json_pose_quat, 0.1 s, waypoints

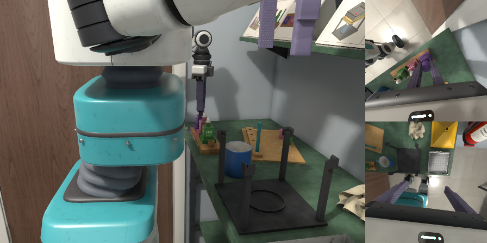R 277 -126 400, 0 0 -100, 0 -100 0, 128. L 242 533 120, 0 0 -100, 34 94 0, 27. Base. Camera 101 -575 427, 6 95 -32, 100 -6 1
{"right": {"position": [0.277, -0.126, 0.400], "rotation": [0.000, 1.000, 0.000, 0.000], "gripper": 0.128}, "left": {"position": [0.242, 0.533, 0.120], "rotation": [0.000, 0.172, 0.985, 0.001], "gripper": 0.027}, "base": [0.000, 0.000, 0.000]}

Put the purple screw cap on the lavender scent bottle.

{"right": {"position": [0.278, -0.126, 0.400]}, "left": {"position": [0.243, 0.533, 0.117], "rotation": [0.001, 0.172, 0.985, 0.002], "gripper": 0.019}}
